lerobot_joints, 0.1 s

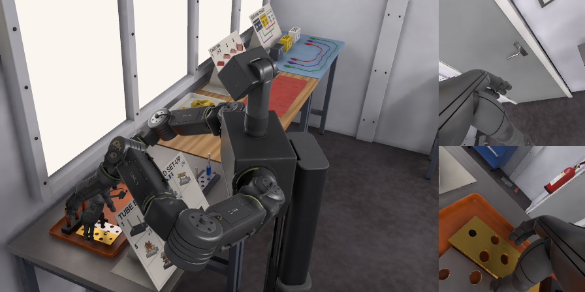R joints 65 40 -104 64 126 -30 -65, 560 -208 882, 0 0 -100, 48 88 0, 62, tips 13 2 104, 20 77 105, 5 77 105, -8 34 56, -18 32 50. L joints 118 52 -96 119 79 -81 68, 493 166 1297, 0 0 -100, -100 0 0, 81, tips 13 10 103, 18 -89 104, 3 -90 105, -11 -90 102, -24 -88 86. Torso joints 878. Base. Camera 319 1102 2071, -13 -84 -53, -99 12 4
{"right_j1.pos": 65.5, "right_j2.pos": 40.0, "right_j3.pos": -103.6, "right_j4.pos": 64.0, "right_j5.pos": 126.1, "right_j6.pos": -30.0, "right_j7.pos": -65.4, "right_grip.pos": 77, "right_thumb_x.pos": 13.0, "right_thumb_y.pos": 2.2, "right_thumb_z.pos": 104.3, "right_index_x.pos": 19.6, "right_index_y.pos": 77.1, "right_index_z.pos": 105.4, "right_middle_x.pos": 5.3, "right_middle_y.pos": 77.1, "right_middle_z.pos": 105.1, "right_ring_x.pos": -8.3, "right_ring_y.pos": 33.6, "right_ring_z.pos": 56.0, "right_little_x.pos": -18.0, "right_little_y.pos": 32.4, "right_little_z.pos": 50.1, "left_j1.pos": 118.1, "left_j2.pos": 52.3, "left_j3.pos": -96.0, "left_j4.pos": 119.5, "left_j5.pos": 78.7, "left_j6.pos": -81.4, "left_j7.pos": 68.4, "left_grip.pos": 100, "left_thumb_x.pos": 12.7, "left_thumb_y.pos": 10.4, "left_thumb_z.pos": 103.3, "left_index_x.pos": 17.7, "left_index_y.pos": -89.1, "left_index_z.pos": 104.2, "left_middle_x.pos": 3.3, "left_middle_y.pos": -89.6, "left_middle_z.pos": 105.2, "left_ring_x.pos": -10.5, "left_ring_y.pos": -90.1, "left_ring_z.pos": 102.1, "left_little_x.pos": -23.7, "left_little_y.pos": -87.9, "left_little_z.pos": 85.7, "t1.pos": 878.1, "forward.pos": 0.0, "left.pos": 0.0, "turn_left.pos": 0.0}

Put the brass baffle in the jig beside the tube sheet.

{"right_j1.pos": 64.1, "right_j2.pos": 39.2, "right_j3.pos": -102.6, "right_j4.pos": 62.3, "right_j5.pos": 126.5, "right_j6.pos": -30.2, "right_j7.pos": -66.9, "right_grip.pos": 77, "right_thumb_x.pos": 13.0, "right_thumb_y.pos": 1.9, "right_thumb_z.pos": 104.2, "right_index_x.pos": 19.6, "right_index_y.pos": 77.4, "right_index_z.pos": 105.4, "right_middle_x.pos": 5.3, "right_middle_y.pos": 76.9, "right_middle_z.pos": 105.0, "right_ring_x.pos": -8.3, "right_ring_y.pos": 34.1, "right_ring_z.pos": 55.9, "right_little_x.pos": -18.3, "right_little_y.pos": 32.6, "right_little_z.pos": 50.5, "left_j1.pos": 118.1, "left_j2.pos": 52.3, "left_j3.pos": -96.0, "left_j4.pos": 119.5, "left_j5.pos": 78.7, "left_j6.pos": -81.4, "left_j7.pos": 68.4, "left_grip.pos": 100, "left_thumb_x.pos": 12.7, "left_thumb_y.pos": 10.4, "left_thumb_z.pos": 103.3, "left_index_x.pos": 17.7, "left_index_y.pos": -89.1, "left_index_z.pos": 104.2, "left_middle_x.pos": 3.3, "left_middle_y.pos": -89.6, "left_middle_z.pos": 105.2, "left_ring_x.pos": -10.5, "left_ring_y.pos": -90.1, "left_ring_z.pos": 102.1, "left_little_x.pos": -23.7, "left_little_y.pos": -87.9, "left_little_z.pos": 85.7, "t1.pos": 878.1, "forward.pos": 0.0, "left.pos": 0.1, "turn_left.pos": 0.0}
